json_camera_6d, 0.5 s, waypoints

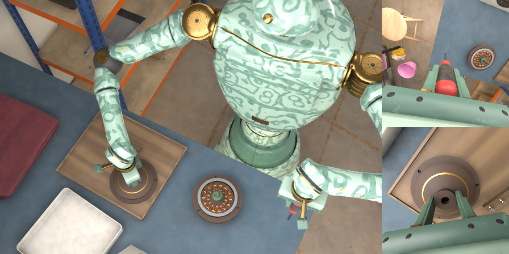R -200 168 1590, 4 44 90, -45 -80 41, 44. L 278 206 1249, 4 44 90, -92 -34 21, 29. Base. Camera 1545, -4 -44 -90
{"right": {"position": [-0.200, 0.168, 1.590], "rotation": [-0.893, 0.419, -0.166, -0.449, -0.796, 0.406], "gripper": 0.044}, "left": {"position": [0.278, 0.206, 1.249], "rotation": [-0.399, 0.832, -0.386, -0.916, -0.344, 0.206], "gripper": 0.029}, "base": [0.000, 0.000, 0.000]}

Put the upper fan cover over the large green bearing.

{"right": {"position": [-0.200, 0.162, 1.579], "rotation": [-0.893, 0.416, -0.168, -0.448, -0.798, 0.402], "gripper": 0.034}, "left": {"position": [0.278, 0.206, 1.248], "rotation": [-0.399, 0.832, -0.387, -0.916, -0.344, 0.205], "gripper": 0.019}, "base": [0.000, 0.000, 0.000]}
